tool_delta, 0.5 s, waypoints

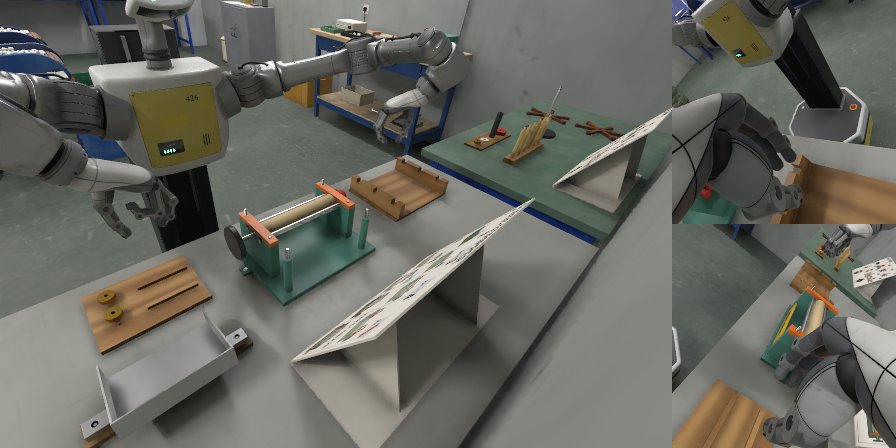R -317 379 451, 1 100 1, 75 -1 66, 41, tips 14 22 134, 26 79 135, 7 80 135, -11 43 72. L 189 374 891, 0 100 0, 100 0 -6, 24, tips 15 -30 134, 25 -71 136, 6 -71 135, -12 -72 131. Base. Camera 554, 4 62 78, 100 -7 0

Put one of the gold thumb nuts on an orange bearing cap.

R526398549502500500501t500500500r500500499 L500499500500500500501t500500500i500499500m500499500r500500500 B500500500
